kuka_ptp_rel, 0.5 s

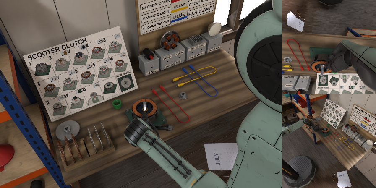R joints 0 -9 95 -27 -53 -119, 535 -130 66, 70 -68 -23, -2 30 -95, 0, tips 20 48 149, 23 64 150, 8 54 76, -14 51 67. Torso joints 833. Camera 30 248 856, 56 -41 -72, -65 -76 -6

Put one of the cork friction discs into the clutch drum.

PTP_REL {A1 -0.06, A2 0.04, A3 -1.60, A4 -0.59, A5 1.37, A6 0.96}
